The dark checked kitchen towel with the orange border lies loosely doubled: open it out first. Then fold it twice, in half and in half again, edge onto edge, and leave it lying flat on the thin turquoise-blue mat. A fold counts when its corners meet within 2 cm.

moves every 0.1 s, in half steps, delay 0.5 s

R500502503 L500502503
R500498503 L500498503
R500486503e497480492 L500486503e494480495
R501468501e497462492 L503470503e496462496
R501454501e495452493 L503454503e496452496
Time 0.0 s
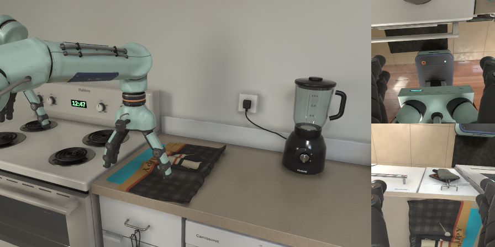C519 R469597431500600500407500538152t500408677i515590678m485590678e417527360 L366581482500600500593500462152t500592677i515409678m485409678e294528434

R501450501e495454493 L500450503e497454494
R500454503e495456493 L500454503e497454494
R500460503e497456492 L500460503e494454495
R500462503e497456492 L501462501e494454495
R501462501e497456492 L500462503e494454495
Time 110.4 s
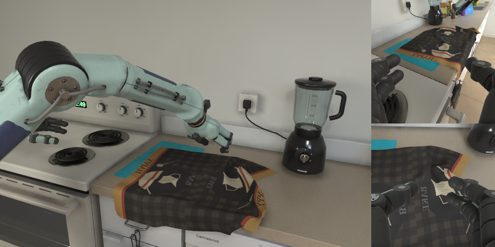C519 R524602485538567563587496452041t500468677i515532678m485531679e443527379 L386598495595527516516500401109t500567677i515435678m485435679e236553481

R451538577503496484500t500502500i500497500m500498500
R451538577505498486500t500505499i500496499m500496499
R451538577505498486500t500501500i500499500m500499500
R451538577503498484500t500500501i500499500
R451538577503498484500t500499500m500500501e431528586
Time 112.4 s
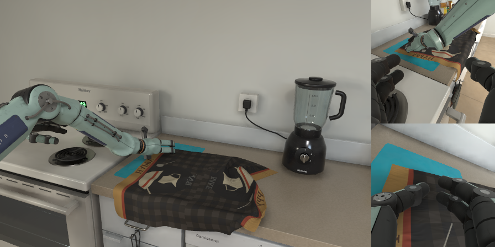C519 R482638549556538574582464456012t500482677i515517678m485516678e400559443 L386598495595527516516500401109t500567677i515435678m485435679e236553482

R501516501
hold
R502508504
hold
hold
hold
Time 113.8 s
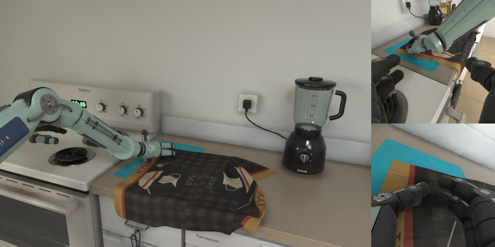C519 R482640549556538574582464456012t500482677i515517678m485516678e400560443 L386598495595527516516500401109t500567677i515435678m485435679e236553482

hold
Rm500500499
Rt500498500
R505506513
R510506531
R515506546t500498501
R517506550
R517506550
R517506550m500500501
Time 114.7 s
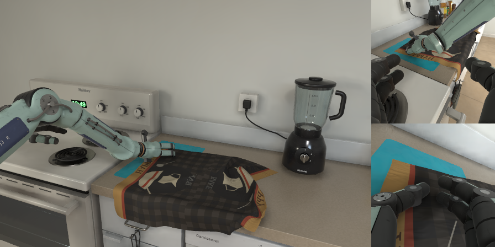C519 R482640550556538574582464456012t500483676i515517678m485517678e400561444 L386598495595527516516500401109t500567677i515435678m485435679e236553482

R518506552t500498501
R518506552
R512508540
R507508522
Rt500497501
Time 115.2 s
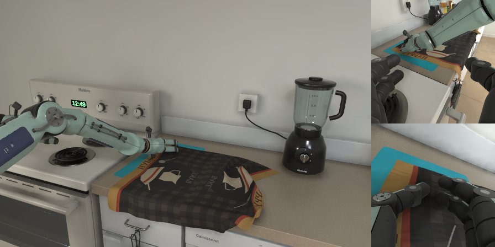C519 R486640560556538574582464456012t500483676i515517678m485517678e402571446 L386598495595527516517500401109t500567677i515435678m485435679e236553482

Rm500500499
hold
hold
R502488504
R504466501t500496501
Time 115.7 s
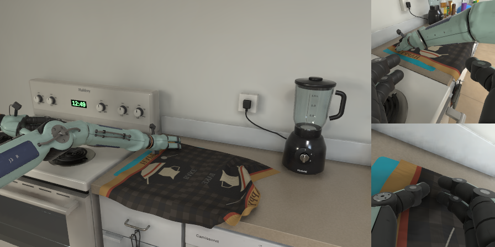C519 R488640569556538574582464457012t500483676i515517678m485517679e404587448 L386598495595527516516500401109t500567677i515435678m485435679e236553482

R512444484502502504500t500498500
R521440459502504510500i500502500m500502501
R525448436505504515500
R527462425505504518500t500501499i500501500e543374444
R533468416505506518500t500499500i500502500m500502500e549386434
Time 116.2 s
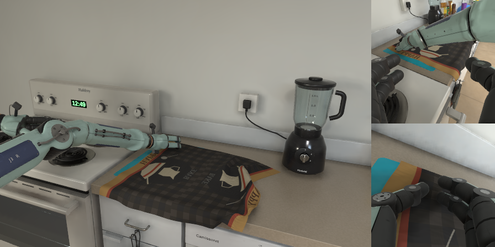C519 R488637569556538574582464456014t500480677i515517678m485517678e403584448 L386599495595527516516500401109t500567677i515435678m485435679e236553482

R535468410505506521500e556396424
R536464403507506522500t500497500i500503500m500503500e562400411
R540462399507508522500e562408402
R540462399505508524500t500497500i500503500m500503500
R540464399505508524500
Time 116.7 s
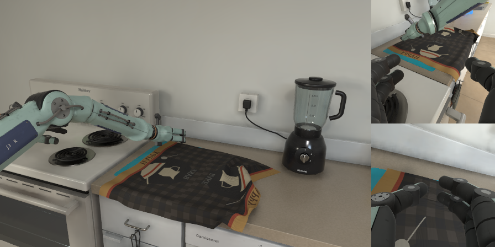C519 R495624552554541573584476451016t500480676i515518678m485518678e412556437 L386598495595527516516500401109t500567677i515435678m485435679e236553482

R542466397505508521500t500498500i500503500m500503500
R542468395507508522500
R542474395507510522500t500497500i500503500m500503500
R542478395507510522500
R538486402507508522500i500502500m500502500
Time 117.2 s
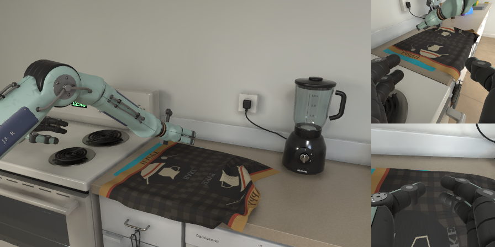C519 R504613526550547572583496445024t500476677i515522678m485522678e427535414 L386598495595527516516500401109t500567677i515435678m485435679e236553482

R534492415507508519500t500498500i500502500m500502500e529484405
R530496425506506517500e523488418
R526500432506506514500t500498500i500502500m500502500e522492422
R525502434505506513500
R522506437505506513500
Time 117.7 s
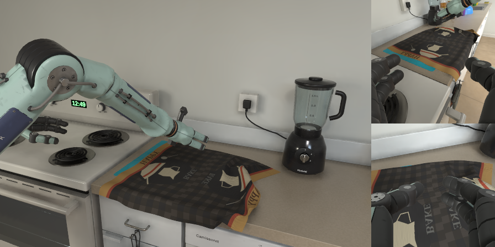C519 R513606499547551572578515439030t500473677i515526678m485526678e438525387 L386598495595527516516500401109t500567677i515435678m485435679e236553482

R520506445506504511500
R520506445506504511500t500498500i500502500m500502500
R520506445506506511500
R519508444506506511500
R517510445506504511500
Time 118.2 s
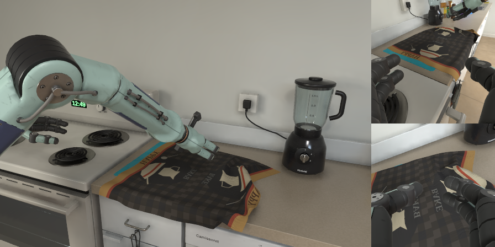C519 R519605482545553572572526436034t500471677i515528678m485528678e443524372 L386598495595527516516500401109t500567677i515435678m485435679e236553482

R520510442506504511500t500499500i500501500m500501500
R521508441506506514500
R521508441506506514500t500499500
R522510437508506512500t500498500i500502500m500502500
R526510427508506512500
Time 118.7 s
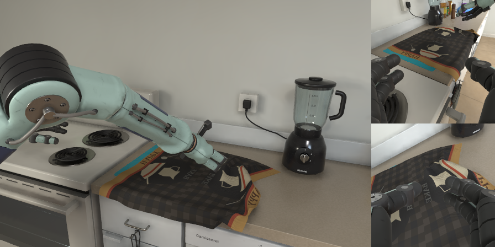C519 R524606465543553573565538434038t500469677i515530678m485530679e449528352 L386598495595527516516500401109t500567677i515435678m485435679e236553482

R529510418508508515500t500500499i500501500m500500499e499530415
R529508418509508517500t500499500i500502500m500502500e493526421
R525508425509506517500m500502500e495528428
R517506451i500501500e496522448
R509506481502502504500t500499500
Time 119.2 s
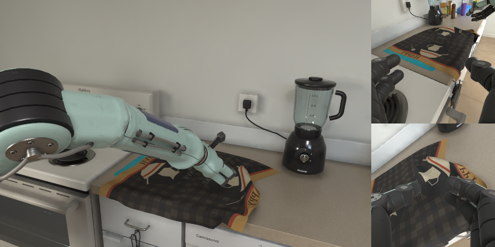C519 R529607448541554574556549433042t500467677i515531678m485531679e452534333 L386598495595527516516500401109t500567677i515435678m485435679e236553482

hold
hold
hold
R500512492505504507500 L513506485485490502500t500497500i500502500m500502500
R499518483509508511500 L527512470469478504500t500495500i500504500m500504500
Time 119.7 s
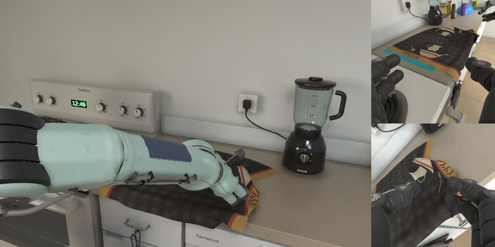C519 R534608431539554575547558433044t500466677i515533678m485533678e451540320 L386598495595527516516500401109t500567677i515435678m485435679e236553482

R500520476512510514500 L537514456458468505500t500494500i500504500
R500520476513512515500 L542516451452460502500t500495500i500505500m500505500
R499522475515512516500 L540518450452456500500t500493500i500507500m500507500
R499524472516514518500 L541520448452454497500t500493500i500510500m500509500
R500528467517514520500 L544518445454454494500t500493500i500511500m500511500
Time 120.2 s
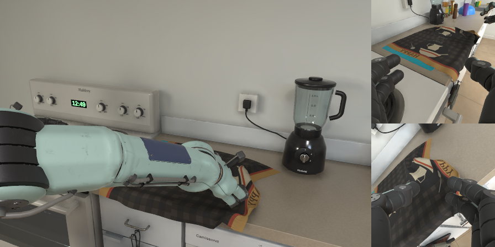C519 R534610430540553575542562434045t500466677i515533678m485533678e451541318 L389599492593530520523490403105t500564677i515436678m485436678e241548481

R498528469518514522500 L544518445457452491500t500494500i500511500m500511500
R497534473518514522500 L543520447460450488500t500495500i500511500m500511500
R500538476516514518500 L543522450461450484500t500494500i500505500m500505500
R500540476516512518500 L543530455465450482500t500492500i500505500m500505500
R498538479516510518500 L541536461469452480500t500490500i500505500m500505500
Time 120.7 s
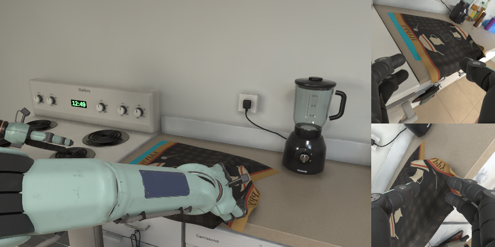C519 R534615422541549577524576439045t500466677i515533678m485533678e451548309 L399604479583540538555452432085t500554677i515448678m485447678e265541481

R501536482512508516500 L541544467472454477500t500489500i500505500m500505500
R501536487509508514500 L540552474475454474500t500495500i500505500m500506500e621534464
R501538490511508512500 L537564483477454471500t500495500i500505500m500506500e618546462
R499542489511508512500 L536574487479454470500t500497499i500502499m500502499e613550456
R501540487511508512500 L536580490483456468500t500493498i500504499m500504499e605552452
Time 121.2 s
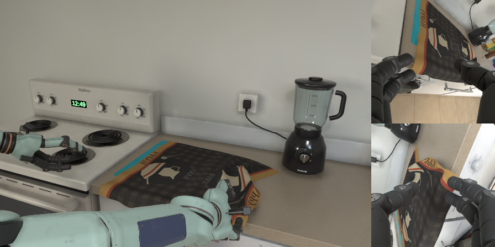C519 R533623415542544580503587451045t500466677i515533678m485533678e451560299 L409610467568545557565427480064t500544677i515458678m485458679e298544478

R501536490509506511500 L535584491484458467500t500498500i500503500e598556448
R501532493508504510500 L532580494486462468500t500498500i500501500m500502500e585558451
R501530493508504510500 L528570496489468471500t500495499i500504499m500504499e570552453
R498524496506504508500 L518550498495478479500t500501500i500501500m500501500e548536465
L508526500498490490500
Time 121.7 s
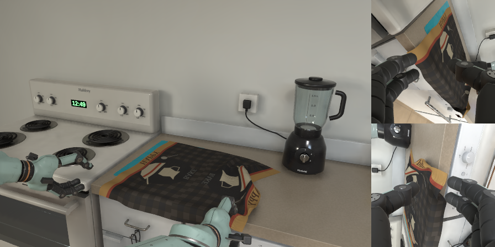C519 R533633411543541581489591460045t500466677i515533678m485533678e451570294 L419627462553543573544412519048t500535676i515464678m485464678e327557468

R499504501
hold
hold
hold
hold
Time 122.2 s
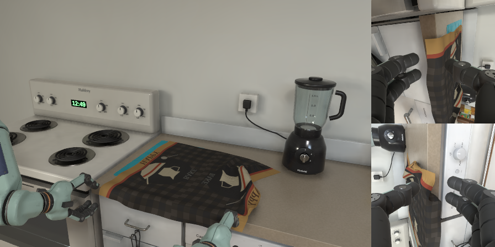C519 R533638409543539582481592466045t500466677i515533678m485533678e451578291 L424641460543538582519408533042t500532676i515467677m485468677e341568460

R500500503
hold
hold
R500502500
hold
hold
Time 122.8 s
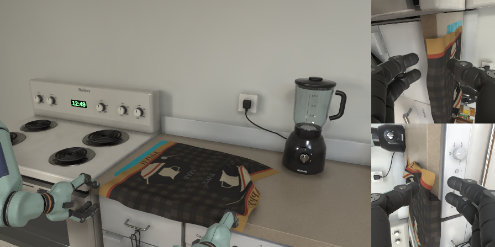C519 R533638409543539581481592465045t500466677i515533678m485533678e451578291 L424641460543538582518408534045t500534676i515467678m485467678e342569459

R508512524t500499500i500501500m500501500 L508514524t500502500i500498500m500498500
R515524546 L515526546
R519530566t500497500i500503500m500503500 L521534563t500504500i500496500m500496500
R522528568t500499500i500501500m500501500 L524530563499500499500e488532522
R522520568t500497500i500503500m500503500 L523520558e487526520
R522514565t500499500i500501500m500501500 L521512554e488514516
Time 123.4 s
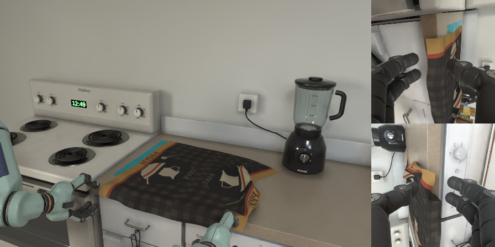C519 R533638409543539581481592465045t500466677i515533678m485533678e451577291 L424641460543538582518408534045t500534676i515467678m485467678e342569459

R521506557t500498500i500502500m500502500 L516504539e491504510
R519502544t500501500i500499500m500499500 L510500522t500498500i500501500m500501500
R511498529t500504499i500496499m500496499 L505496510
R505494515t500501500i500498500m500498500 L502492504t500495499i500504500m500504500
R502492504 L499490501
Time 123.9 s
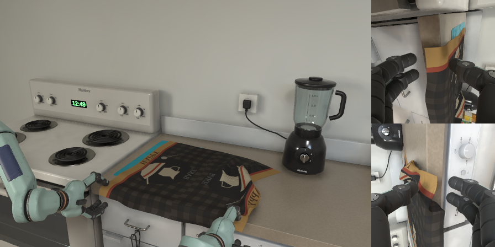C519 R538644426542539582481592465050t500463677i515536678m485536678e461584306 L430647476543539582518408534053t500538676i515463678m485463678e338576465

R500490500t500503499i500497499m500496499 L499490499t500496499i500506499
R499492501t500509498i500493498m500492498 L499490499t500497499i500505499m500504499
R500494500t500509498 L497490494t500496500i500507499m500504500
R499496499t500511497i500491498m500491498 L497490492t500496500m500504500
Rt500508499i500493499m500492499 L497492494t500496500i500509499m500503500
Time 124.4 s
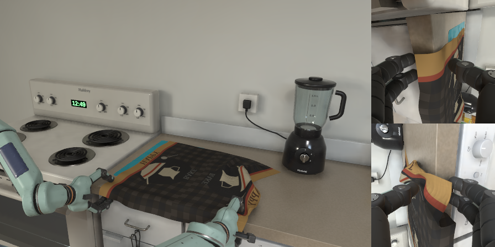C519 R542643433543539581481592465048t500464676i515534678m485535678e464582312 L432646479543539581518408534049t500535676i515462678m485465678e337575466

R500502500t500508499i500493499m500492499 L499500499t500495499i500507499m500505499
Ri500495500 L499502499t500502501i500500501m500500501
R499502501t500506499i500494500m500493499 Lt500499502i500501501m500503501
R499506501t500504500m500495500 Lt500497502i500504501m500505501
R500508500t500505499i500495499m500494499 L501506501t500492501i500509500m500509500
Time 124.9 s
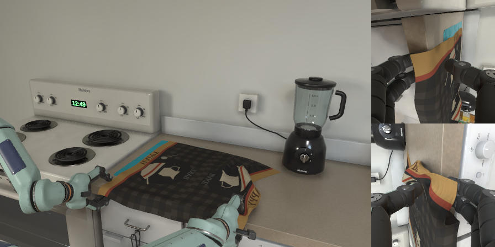C519 R541641433543539581481592465031t500474674i515527676m485528676e463580311 L431643478543538582518408534040t500530675i515467678m485469678e337573466

R500508500t500503500i500496500m500495500 L500506500t500495500i500511500m500506500
R500508500t500504499i500495499m500495499 L500508500t500494500i500506500m500506500
R497510500t500502500i500497500m500497500 L500508500t500494500i500506500m500505500
R499510501t500504499i500496499m500496499 L500510500t500494500i500506500m500506500
R500508500t500502500i500498500m500497500 L500510500t500494500m500506500
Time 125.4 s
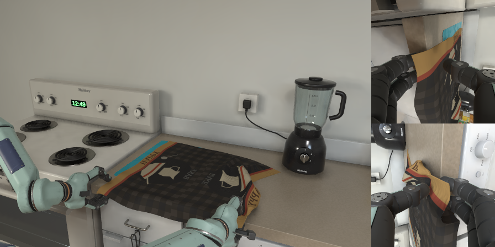C519 R541641432543539581481592465011t500484673i515517676m485518675e463581311 L431642477543539582518408534030t500526677i515473678m485475678e337573466

R500508500t500492504i500505503m500506503 L499508501t500494500i500506500m500506500
R500508500t500494505i500503504m500503504 L499506501t500494500i500506500m500506500
Rt500497504i500501503m500501503 Lt500494500i500506500m500506500
Rt500502501i500497501m500497501 L500504503t500494499i500507499m500506499
Rt500505500i500494500m500494500 Lt500494500i500508499m500506500
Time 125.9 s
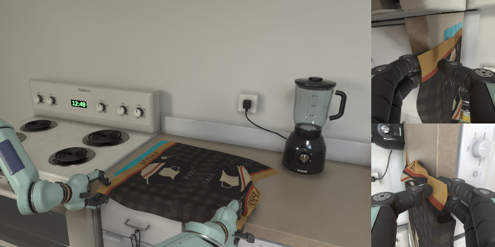C519 R541643432543539581481592465000t500489672i515512675m485512675e463582310 L430644477543539582518408534010t500517677i515484678m485484678e338574465

Rt500505500i500494500m500494500 L502504504t500497500i500508499m500506500
R500502503t500505500i500494499m500493499 Lt500497498i500504498m500502499
Rt500505500i500494500m500492499 Lt500490495i500509496m500507496
Rt500505500i500494500m500493499 Lt500484493i500513494m500511495
Rt500506500m500493499 Lt500481491i500516493m500514494
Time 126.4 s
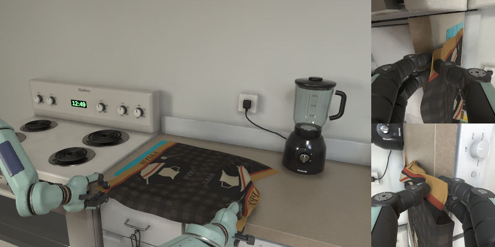C519 R541644432543539581481592465007t500484677i515514679m485515679e463583310 L430644476543539582518408534000t500510677i515489679m485491678e338574465

Rt500505498i500495498m500494498 Li500515494
Rt500512494i500490495m500489495 Lt500480491i500515494m500515494
R502504507t500518491i500484493m500483493 Lt500479490i500516493m500516493
Rt500522490i500482492m500481492
R500500500t500521490m500482492 L499502501
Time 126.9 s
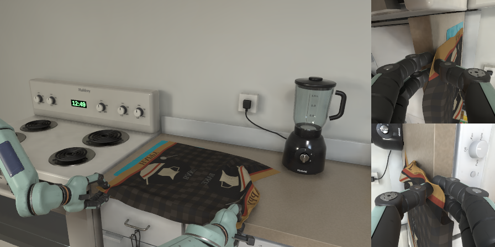C519 R540644431542540581481592465000t500489678i515507680m485510680e463583309 L430644476543539582518408534000t500509677i515492679m485493679e338574465

R498498493 L496498496
R496496483 L491496489
R495494476 L489494485e500490497
R493494478 L491492483e501490496
R495494482 L492492488e503488494
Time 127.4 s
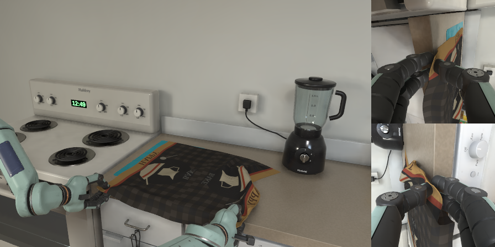C519 R540643431542539582482592465000t500490678i515507679m485507679e463582309 L430644476543538582518408534000t500509678i515493679m485493679e338573465

R497498489 L495496493e503490494
hold
hold
R501502501
R501502501
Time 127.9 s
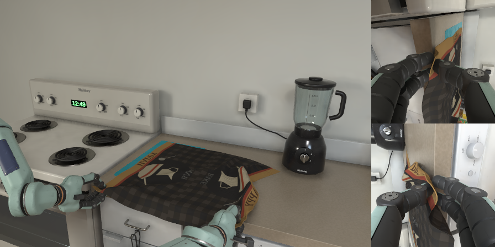C519 R539641426543539581481592465000t500491678i515507680m485505678e460580305 L427642472543539581518408534000t500509678i515493679m485493679e337571465

hold
hold
hold
hold
hold
R494502483501506499500 L491502483500508500500
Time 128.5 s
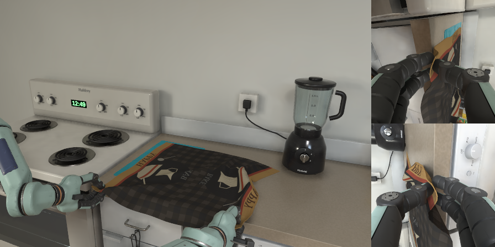C519 R539641425543539581481592465000t500491678i515507680m485505678e460580304 L427641472543539582518408534000t500509678i515493679m485493679e338571465

R485502462503512497500 L478502464501516499500
R477500444504516496500 L468500449503520497500e486484509
R474500439504518496500 L465502444503524497500e485488511
R473500435506518497500 L462500441504526496500e486484506
R474492433507518495500e444526431 L460494440507526495500e490484502
R477470439508518494500 L463474442507524495500e486486506
R482444451507516495500 L471450452507522495500e475492518
R490418475504510498500 L482422475506514497500e465470517
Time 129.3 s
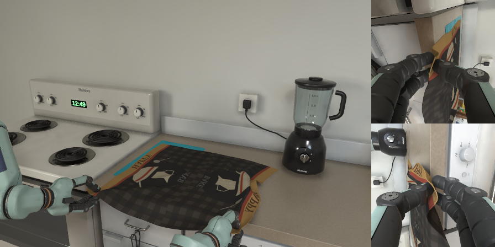C519 R535640416550537578480593469000t500491678i515507679m485505678e453583293 L422641463553537576520407531000t500509678i515493679m485493679e334568467

R500400500501504499500 L494402497503506497500e459440506
R505392513 L505390510e455420497
R506392514 L506390514e452420494
R506390517 L506388517e450424493
R508390521 L507390519e447430493
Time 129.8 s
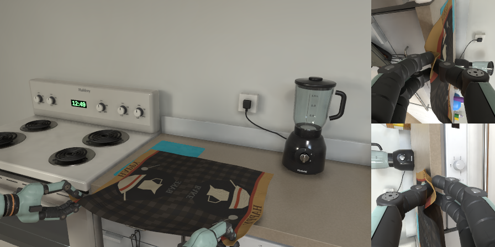C519 R530631400563531571479595477000t500491678i515507679m485505678e441580280 L414633448570531565522405521000t500508678i515493679m485493679e328564471

R511392526501500499500 L510392525501500499500e447440493
R513396533503500497500 L513394531501498499500e450448493
R516398536 L515396538501498499500e452444484
R518398540503500497500 L516396542503498497500
R516398542 L516396542503498497500
